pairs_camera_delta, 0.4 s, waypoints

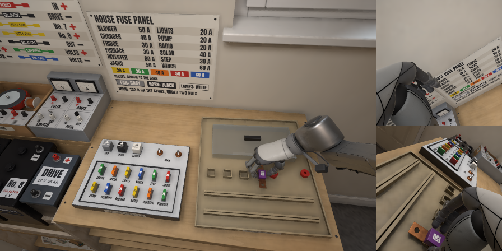R 247 158 745, 3 65 76, -100 -5 8, 30, tips 15 27 134, 26 73 136, 7 74 135, -11 44 71. L -243 -268 359, 3 65 76, -2 76 -65, 104, tips 9 10 133, 25 -112 135, 7 -113 135, -11 -113 131. Base. Camera 711, -3 -65 -76

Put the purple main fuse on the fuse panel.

R: position x=-1 y=+3 z=+2 rotation rx=+0.3 ry=+0.4 rz=-0.4 grip=-17 thumb thumb_x=+1 thumb_y=+8 thumb_z=-2 index index_x=-1 index_y=-4 index_z=-1 middle middle_x=+0 middle_y=-4 middle_z=-1 ring ring_x=+0 ring_y=+0 ring_z=-2 | L: position x=+0 y=+0 z=+0 rotation rx=+0.0 ry=+0.0 rz=+0.0 | base forward=+0 left=+0 turn_left=+0.0
